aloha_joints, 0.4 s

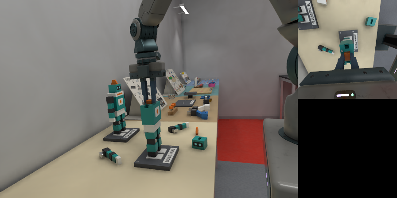R joints -39 27 -53 114 28 52 54, 500 -23 212, 0 1 -100, -99 -14 0, 17. Torso joints 466. Base. Camera 193 519 321, 49 -85 -17, -87 -48 -9
[-0.684, 0.475, -0.921, 1.987, 0.486, 0.915, 0.936, 0.15, 0.466, 0.000, 0.000, 0.000]

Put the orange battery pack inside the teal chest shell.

[-0.681, 0.479, -0.917, 1.989, 0.490, 0.910, 0.932, 0.33, 0.466, 0.000, 0.000, 0.000]
